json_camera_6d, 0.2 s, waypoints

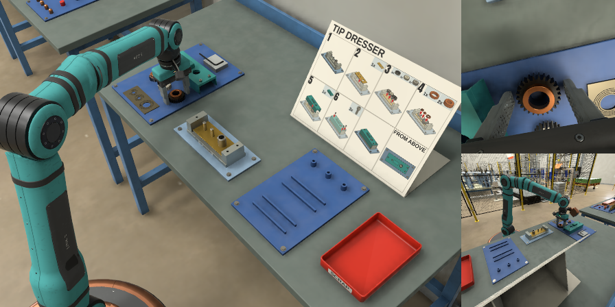R -171 -186 1572, 7 69 72, -79 48 -38, 68. Camera 1018, -7 -69 -72
{"arm": {"position": [-0.171, -0.186, 1.572], "rotation": [0.614, 0.539, -0.577, -0.786, 0.484, -0.384], "gripper": 0.068}}

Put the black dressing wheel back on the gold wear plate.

{"arm": {"position": [-0.172, -0.186, 1.573], "rotation": [0.614, 0.539, -0.577, -0.786, 0.485, -0.383], "gripper": 0.038}}
